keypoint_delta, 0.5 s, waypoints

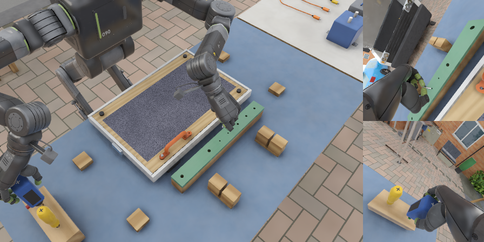R -406 724 320, 0 100 0, -69 0 -72, 49, tips 15 15 124, 21 79 125, 4 78 125, -12 78 121, -27 83 111. L 147 797 585, 24 96 14, -51 0 86, 0, tips 18 -36 106, 19 -54 108, 7 -44 66, -10 -41 59, -22 -41 54. Base. Camera 904, 0 80 60, 100 0 0

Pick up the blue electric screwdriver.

R500500500483500482517500518t500505500i500490500m500493500r500490500l499508498 L400502498499501499499501499t500497498i500503498m500500500r501501501l500501500 B500500500
